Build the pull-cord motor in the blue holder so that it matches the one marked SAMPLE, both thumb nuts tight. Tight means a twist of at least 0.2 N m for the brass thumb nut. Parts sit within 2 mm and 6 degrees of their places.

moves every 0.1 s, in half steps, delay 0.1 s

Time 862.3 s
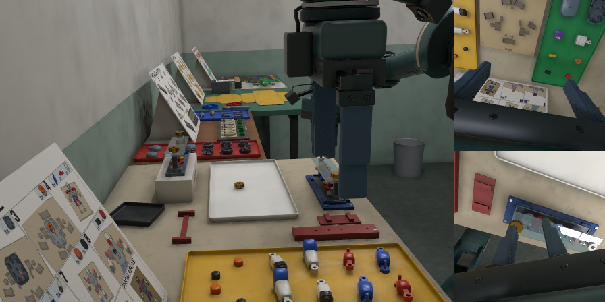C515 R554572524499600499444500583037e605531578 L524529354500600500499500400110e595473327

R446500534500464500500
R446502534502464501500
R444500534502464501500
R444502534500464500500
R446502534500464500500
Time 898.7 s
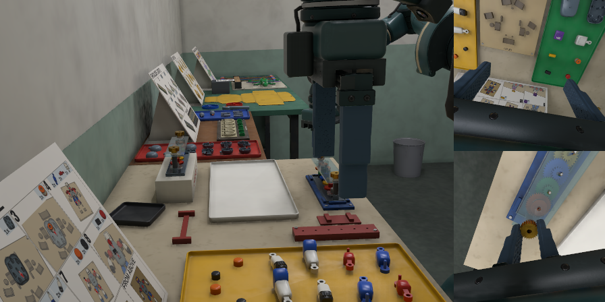C515 R561584562501600500422501437023e626495579 L524529354500600500499500400110e595473327

R500500500500564500500
R500500500500564500500
R500500500500562500500
R500500500500562500500
R500500500500564500500
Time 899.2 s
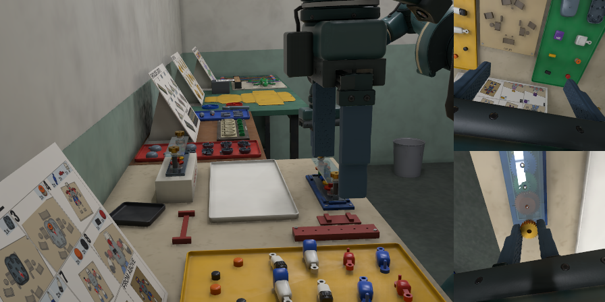C515 R561584563501600499400501492023e626494579 L524529354500600500499500400110e595473327

R500500500500564500500
R500500500500564500500
R500500500500564500500
R500502500500564500500
R500502500500562500500
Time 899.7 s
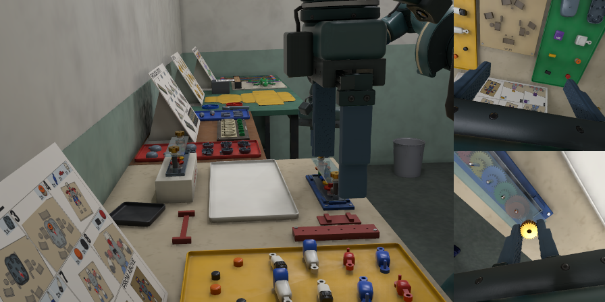C515 R562584563500600499413501550023e626494579 L524529354500600500499500400110e595473327

R500502500500562500500
R500502500500564500500
R500502500500564500500
R500502500500564500500
R500502500500564500500
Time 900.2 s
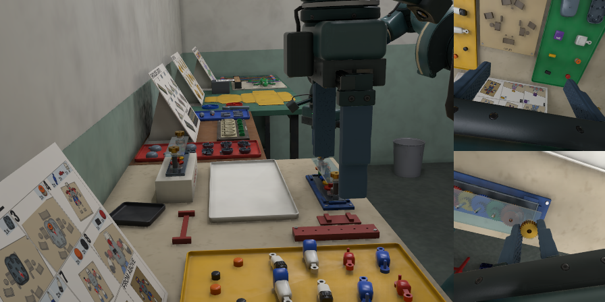C515 R562584563500600499456501590023e626494579 L524529354500600500499500400110e595473327

R500502500500564500500
R500502500500564500500
R500502500500562500500e504506501
R500502500500562500500
R500502500500564500500
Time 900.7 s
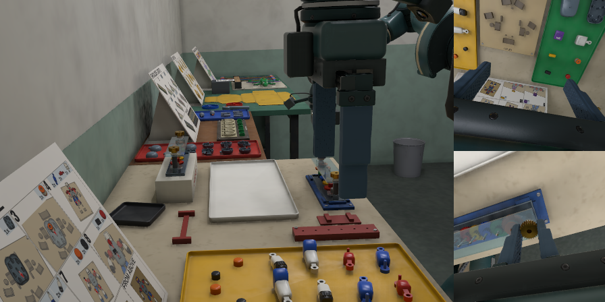C515 R563584563499600499514501599023e626494579 L524529354500600500499500400110e595473327

R500500500500564500500
R500500500500564500500
R500500500500564500500
R500500500500564500500
R500500500500564500500
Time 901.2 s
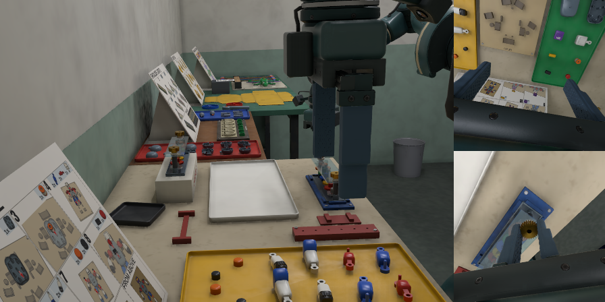C515 R563584562499600500567501574023e626494579 L524529354500600500499500400110e595473327

R500500500500564500500
R500500500500562500500
R500500500500562500500
R500500500500564500500
R500500500500564500500
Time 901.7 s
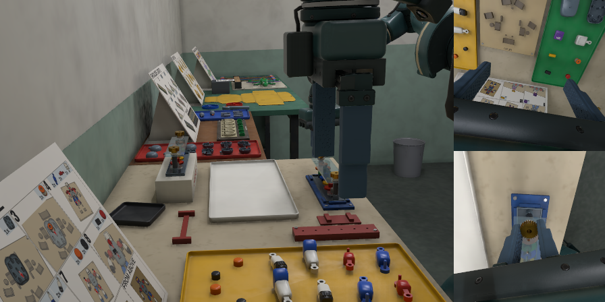C515 R563584561499600500597501523023e626494579 L524529354500600500499500400110e595473327

R500500500500564500500
R499500502500564500500
R499500502500564500500
R499500502500564500500
R499500502500562500500
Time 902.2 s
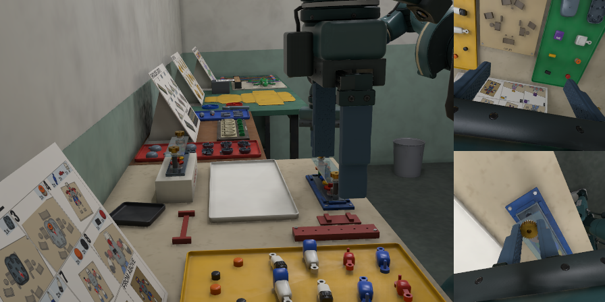C515 R562584561500600501593501464023e626494579 L524529354500600500499500400110e595473327

R500500500500562500500
R502500501500560500500
R502500501500538500500
hold
hold
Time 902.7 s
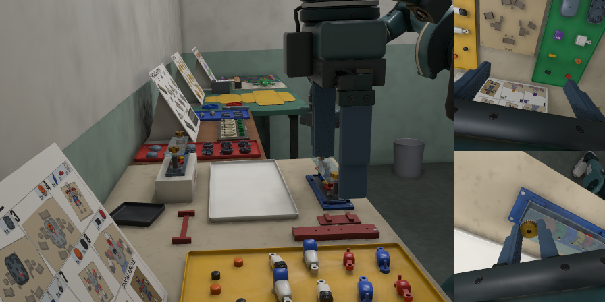C515 R562584561500600501564501423023e626493579 L524529354500600500499500400110e595473327

R500500500500500500515
R500500500500500500513
hold
hold
hold
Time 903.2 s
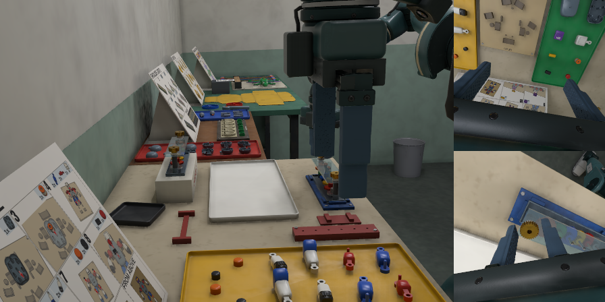C515 R562584561500600501563501422036e626493579 L524529354500600500499500400110e595473327

R500500500
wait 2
R500500500500456500500
R500500500500412500500e503508503
R500500500500396500500
R500500500500396500500
R501502498500396500500
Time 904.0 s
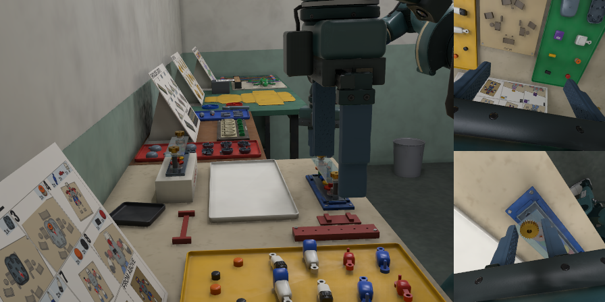C515 R562584561499600501593501463036e626494579 L524529354500600500499500400110e595472327

R500500500500396500500
R500500500500394500500
R500500500500394500500
R501500498500396500500
R500498500500396500500
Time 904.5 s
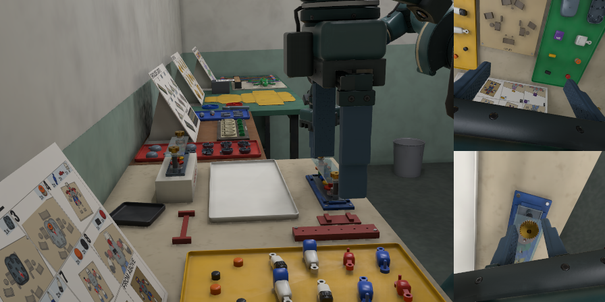C515 R563584562499600500582501557036e626494579 L524529354500600500499500400110e595472327

R500498500500394500500
R497500501500394500500
R500500500500396500500
R500500500500396500500
R500500500500396500500
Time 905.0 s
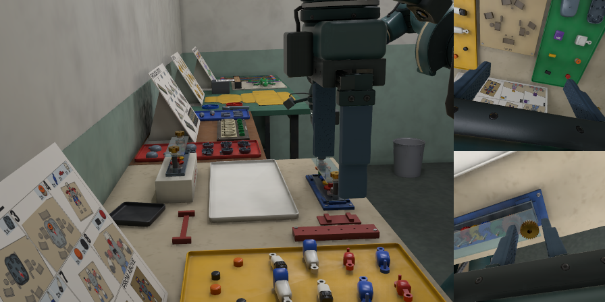C515 R563584563500600499498501600036e626494579 L524529354500600500499500400110e595472327

R500502500500394500500
R500502500500394500500
R500500500500396500500
R500500500500396500500e504506500
R500500500498394499500
